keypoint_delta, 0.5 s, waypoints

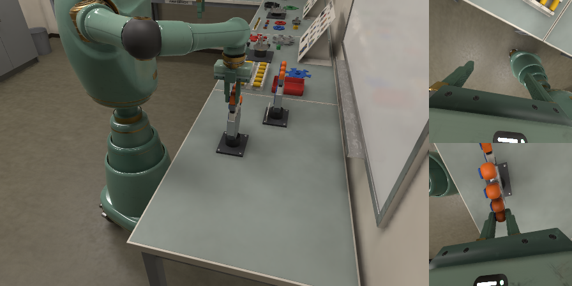R 58 490 865, 1 100 -1, 97 -1 -26, 21. L -66 407 1579, 0 100 0, -9 0 -100, 110. Base. Camera 711, 0 61 79, 100 0 0

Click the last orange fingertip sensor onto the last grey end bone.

R501507500519500495478501506 B500500500
